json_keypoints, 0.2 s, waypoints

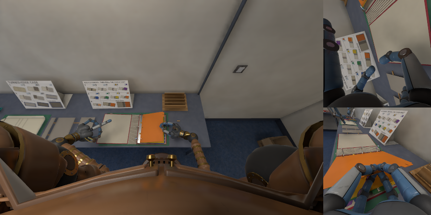R 437 -2 80, 44 86 -25, 64 -50 -59, 1, tips 0 -9 178, 10 0 178, 0 11 178, -10 1 178. L 406 508 166, 65 -30 -70, -74 -44 -51, 24, tips 0 22 162, 143 0 160, 0 -22 163, -146 0 158. Base. Head 0 60. Camera 98 1 1011, 50 0 -87, 0 -100 0
{"right": {"points": [384.6, -105.1, 109.7, 430.8, 3.6, 86.0, 444.1, -6.7, 73.8], "thumb": [0.0, -9.2, 178.2], "index": [9.7, 0.2, 178.3], "middle": [-0.2, 11.1, 177.5], "ring": [-9.6, 1.3, 178.5]}, "left": {"points": [328.1, 543.2, 249.9, 390.1, 498.2, 154.9, 422.5, 517.3, 177.1], "thumb": [0.0, 21.7, 162.5], "index": [143.3, 0.1, 160.0], "middle": [-0.1, -21.6, 163.0], "ring": [-145.9, 0.2, 157.5]}, "base": [0.0, 0.0, 0.000], "head": [-0.001, 1.051]}

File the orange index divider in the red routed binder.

{"right": {"points": [384.6, -108.0, 97.8, 431.0, 1.1, 76.6, 443.8, -8.6, 64.6], "thumb": [2.0, 17.8, 158.3], "index": [-27.3, -0.8, 148.3], "middle": [-0.4, -25.5, 147.8], "ring": [30.3, -2.6, 144.6]}, "left": {"points": [328.1, 543.3, 249.9, 389.9, 498.1, 154.9, 422.5, 517.3, 177.2], "index": [146.6, 0.1, 156.8], "middle": [-0.1, -21.1, 162.3], "ring": [-145.8, 0.2, 157.6]}, "base": [0.0, -0.1, 0.000]}
